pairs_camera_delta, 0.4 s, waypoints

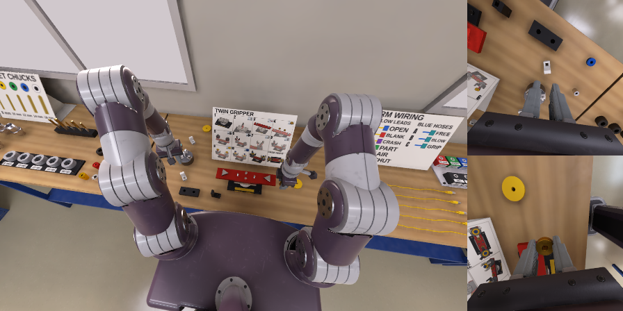R 225 129 780, 1 54 84, -7 84 -54, 29. L -263 25 781, 0 54 84, -98 19 -12, 19. Base. Head 8 57. Camera 853, 0 -54 -84

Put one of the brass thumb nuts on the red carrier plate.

R: position x=-72 y=-30 z=+17 rotation rx=-0.3 ry=-23.4 rz=-35.3 grip=-29 | L: position x=+0 y=-1 z=+0 | base forward=+0 left=+0 turn_left=+0.0
